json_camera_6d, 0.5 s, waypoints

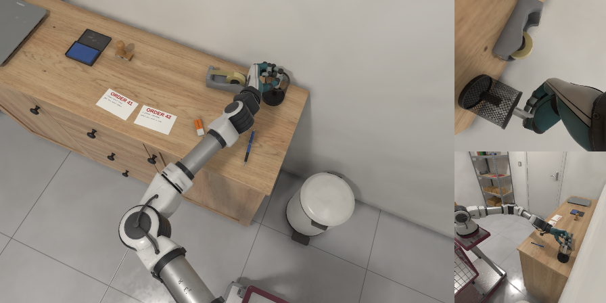R 158 -244 991, 87 -30 38, -43 -84 34, 11, tips 15 32 124, 23 57 125, 6 58 125, -10 43 56. Camera 947, 3 -39 -92
{"arm": {"position": [0.158, -0.244, 0.991], "rotation": [-0.215, 0.459, 0.862, -0.435, -0.836, 0.336], "gripper": 0.011, "thumb": [0.015, 0.032, 0.124], "index": [0.023, 0.057, 0.125], "middle": [0.006, 0.058, 0.125], "ring": [-0.010, 0.043, 0.056]}}

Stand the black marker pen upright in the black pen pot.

{"arm": {"position": [0.159, -0.243, 0.995], "rotation": [-0.215, 0.459, 0.862, -0.435, -0.835, 0.336], "gripper": 0.000, "thumb": [0.016, 0.048, 0.119], "index": [0.022, 0.049, 0.122], "middle": [0.005, 0.051, 0.121], "ring": [-0.010, 0.043, 0.056]}}
